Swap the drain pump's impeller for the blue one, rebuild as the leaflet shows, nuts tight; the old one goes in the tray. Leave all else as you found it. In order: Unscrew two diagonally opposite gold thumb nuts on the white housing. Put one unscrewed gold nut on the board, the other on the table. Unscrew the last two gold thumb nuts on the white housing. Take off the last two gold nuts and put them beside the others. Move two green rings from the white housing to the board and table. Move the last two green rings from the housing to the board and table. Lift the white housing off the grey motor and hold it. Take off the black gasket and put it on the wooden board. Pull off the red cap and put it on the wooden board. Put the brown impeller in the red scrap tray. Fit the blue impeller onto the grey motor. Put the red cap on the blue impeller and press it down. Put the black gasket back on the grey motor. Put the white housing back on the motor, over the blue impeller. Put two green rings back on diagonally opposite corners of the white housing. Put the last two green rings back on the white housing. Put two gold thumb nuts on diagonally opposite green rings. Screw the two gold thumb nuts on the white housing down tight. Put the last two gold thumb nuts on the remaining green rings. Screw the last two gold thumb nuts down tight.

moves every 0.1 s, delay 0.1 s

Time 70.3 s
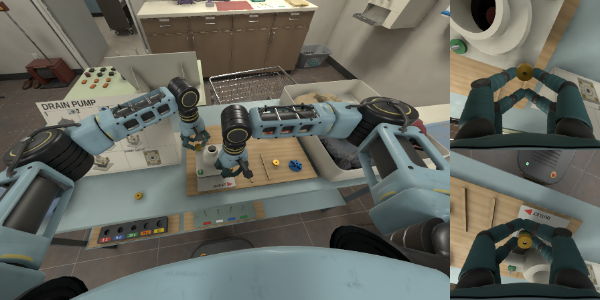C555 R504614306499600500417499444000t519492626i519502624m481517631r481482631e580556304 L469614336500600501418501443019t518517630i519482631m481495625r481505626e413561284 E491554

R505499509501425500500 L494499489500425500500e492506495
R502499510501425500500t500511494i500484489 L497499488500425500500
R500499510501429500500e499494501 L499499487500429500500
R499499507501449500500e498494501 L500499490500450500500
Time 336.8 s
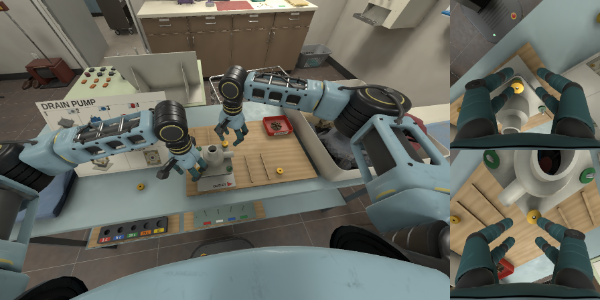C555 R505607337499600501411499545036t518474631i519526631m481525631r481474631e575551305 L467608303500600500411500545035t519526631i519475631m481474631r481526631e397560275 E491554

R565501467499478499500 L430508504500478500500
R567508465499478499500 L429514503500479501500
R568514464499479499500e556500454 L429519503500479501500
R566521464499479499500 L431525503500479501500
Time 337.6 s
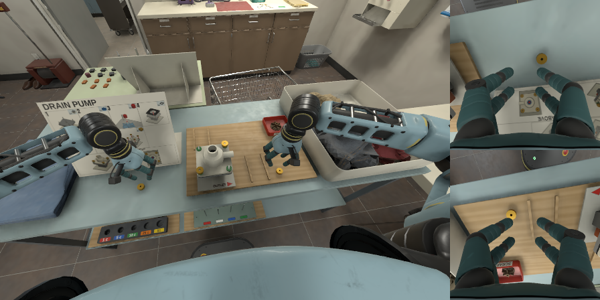C555 R548616317499600501400499496036t518474631i519526631m481525631r481474631e613552277 L421621306501600500400501497035t519526631i519475631m481474631r481526631e375559246 E491554

R515535492499493499500 L482531501500492501500
R507524496 L492522500
L498512500
hold
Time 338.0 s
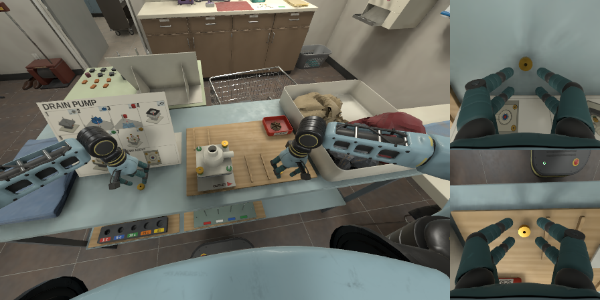C555 R555629313499600500401499486036t518474631i519526631m481525631r481474631e616554271 L413632306500600500401500485035t519526631i519475631m481474631r481526631e374561243 E491554

hold
R500500499
hold
R500503500 L500502498
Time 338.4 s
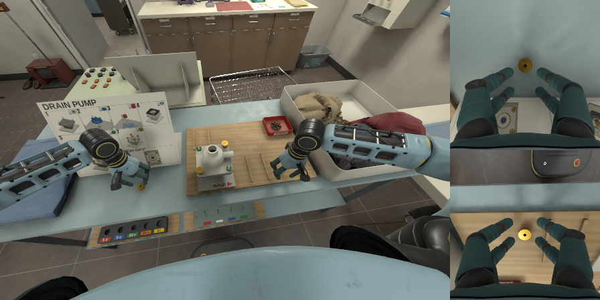C555 R555630313499600500401499485036t518474631i519526631m481525631r481474631e616554272 L413633306500600500401500485035t519526631i519475631m481474631r481526631e374561243 E491554

R501508501 L500507497
R501513501500499500500 L500512497
R500514501 L500514497
R500513500 L500513498
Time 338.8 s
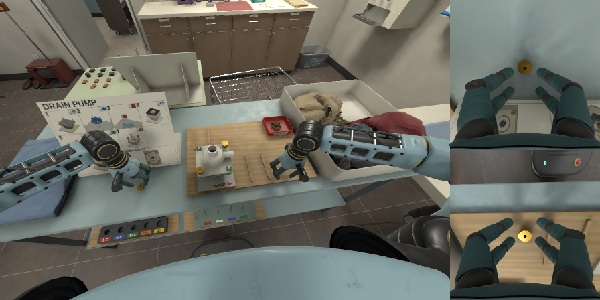C555 R555632313499600500401499485036t518474631i519526631m481525631r481474631e616555272 L413635306500600500401500485035t519526631i519475631m481474631r481526631e375562243 E491554

R499510499 L500510498
R500507499 L500507498
hold
hold
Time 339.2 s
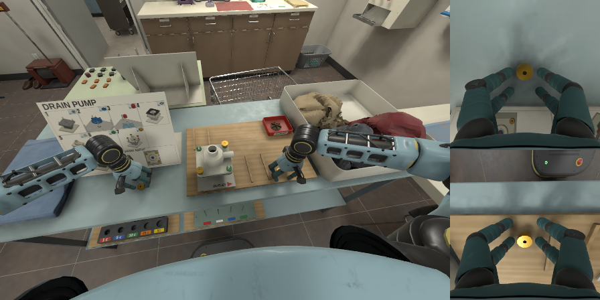C555 R555636313500600500401500485036t518474631i519526631m481525631r481474631e615556273 L413639306500600500401500485035t519526631i519475631m481474631r481526631e375563243 E491554

hold
Rt500504500i500496500m500496500r500504500 L500500500t500495500i500504500m500504500r500495500
R500499498501501500500t500511500i500488500m500489500r500512500 L500500501t500488500i500511500m500511500r500488500
Rt500511500 Lt500488500i500511500m500511500r500488500
Rt500511500i500489500m500489500r500511500 L501500500t500490500i500511500m500511500r500489500
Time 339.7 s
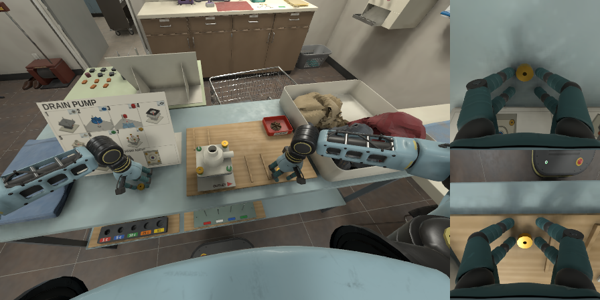C555 R555636313500600500401500485028t518478631i519522631m481522631r481478631e615556273 L413640306500600500401500485027t519521631i519478631m481477631r481522631e375563243 E491554

Rt500499500i500499499m500498499r500503499 Lt500498498i500504498m500501499r500498498
Rt500500498i500496497m500492496r500509496 L501500499t500494496i500511495m500505497r500495496
R501499500t500503497i500491495m500486494r500515493 L501499499t500490495i500516493m500509495r500490495
R501497500i500490495m500485494r500515493 L500497499r500490496
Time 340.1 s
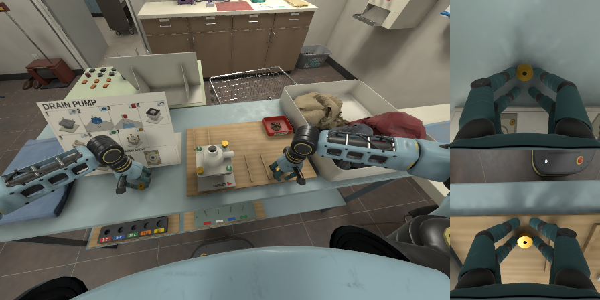C555 R555636313500600501401500486014t518484630i519514630m481519631r481481632e615556273 L413640306500600500401500485022t519518631i519480631m481485630r481513630e375563243 E491554

R501493500i500493497 L500494499t500489497i500517494m500508497r500492497
R500490499i500497499 L500491499m500504499
R500489499 L500488499r500497499
R500489499i500501500r500514495 L500488499
